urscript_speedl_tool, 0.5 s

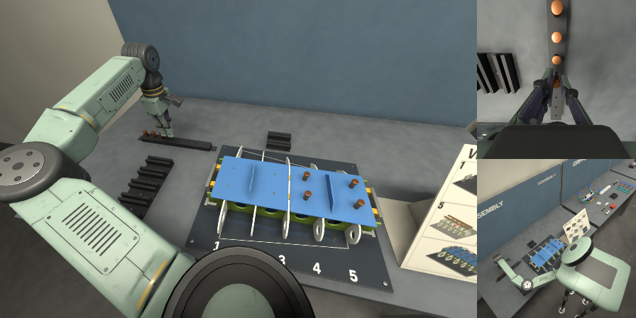R -258 429 518, 0 100 -1, 19 1 98, 12. Base. Head 0 49. Camera 483, 0 75 66, 100 0 0

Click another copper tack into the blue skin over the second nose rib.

speedl(in_tool([-0.135, -0.069, -0.086, 0.00, 0.00, 0.00]), a=5)
rq_move(255)
set_base([0.000, 0.000, 0.000])
set_head([0.00, 0.00])
